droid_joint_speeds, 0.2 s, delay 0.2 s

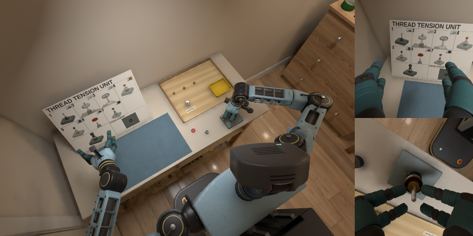R joints 48 74 -61 125 -106 87 109, 374 -283 813, 0 -1 -100, -50 86 0, 21, tips 19 -18 110, 19 18 109, -19 18 109, -19 -18 110. L joints 88 104 -88 143 -143 51 -25, 479 360 1010, 88 9 -47, 11 -99 0, 112, tips 19 66 131, 19 -66 131, -19 -66 131, -19 66 131. Torso joints 625. Base. Camera 97 206 1822, 36 -21 -91, -51 -86 0

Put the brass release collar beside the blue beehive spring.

[-0.01, 0.00, -0.01, -0.01, -0.01, -0.01, 0.00, 0.81, 0.000, 0.000, 0.000, 0.000, 0.000, 0.000, 0.000, 0.000, 0.000, 0.000, 0.000, 0.000, 0.00, 0.00, 0.00, 0.00, 0.00, 0.00, 0.00, 0.00, 0.000, 0.000, 0.000, 0.000, 0.000, 0.000, 0.000, 0.000, 0.000, 0.000, 0.000, 0.000, 0.000, 0.000, 0.000, 0.00]
